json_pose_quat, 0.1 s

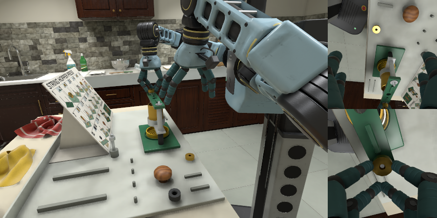R 426 -1 193, -1 0 -100, 100 5 -1, 22, tips 19 -19 130, 19 19 131, -19 3 130, -19 -7 130. L 262 259 242, 14 -21 -97, 85 53 1, 112, tips 18 66 131, 19 -66 131, -19 -67 131, -19 66 131. Base. Camera 229 754 377, 19 -92 -34, -98 -18 -4
{"right": {"position": [0.426, -0.001, 0.193], "rotation": [0.004, -0.689, -0.724, 0.004], "gripper": 0.022, "thumb": [0.019, -0.019, 0.130], "index": [0.019, 0.019, 0.131], "middle": [-0.019, 0.003, 0.130], "ring": [-0.019, -0.007, 0.130]}, "left": {"position": [0.262, 0.259, 0.242], "rotation": [0.111, 0.484, 0.866, -0.057], "gripper": 0.112, "thumb": [0.018, 0.066, 0.131], "index": [0.019, -0.066, 0.131], "middle": [-0.019, -0.067, 0.131], "ring": [-0.019, 0.066, 0.131]}, "base": [0.000, 0.000, 0.000]}

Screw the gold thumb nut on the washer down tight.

{"right": {"position": [0.424, -0.001, 0.194], "rotation": [0.004, -0.741, -0.671, 0.004], "gripper": 0.007, "thumb": [0.019, -0.003, 0.124], "index": [0.019, -0.006, 0.119], "middle": [-0.019, -0.019, 0.116], "ring": [-0.019, 0.016, 0.117]}, "left": {"position": [0.261, 0.259, 0.242], "thumb": [0.018, 0.066, 0.132], "middle": [-0.019, -0.066, 0.131]}}
